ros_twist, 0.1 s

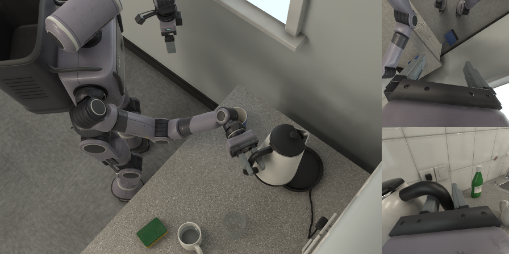R 581 -486 250, 36 -93 -1, -93 -36 4, 33. L 341 -33 373, 0 0 -100, 0 100 0, 94. Camera 423 -1045 1756, -2 43 -90, 100 -7 -6

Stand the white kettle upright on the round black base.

right_twist: {linear: {x: 0.129, y: -0.022, z: -0.031}, angular: {x: 0.22, y: -0.52, z: 0.59}}
right_gripper: {position: 0.000}
left_twist: {linear: {x: 0.000, y: 0.000, z: 0.000}, angular: {x: 0.00, y: 0.00, z: 0.00}}
left_gripper: {position: 0.094}
